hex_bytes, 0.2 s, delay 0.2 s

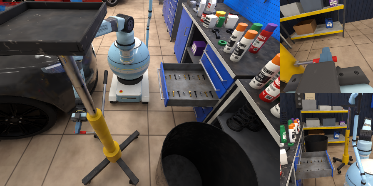R -401 798 351, 6 21 -98, -100 0 -7, 0. Camera 967, 1 76 65, 100 -1 0

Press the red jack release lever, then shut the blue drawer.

7DD8037FE800800800FF8
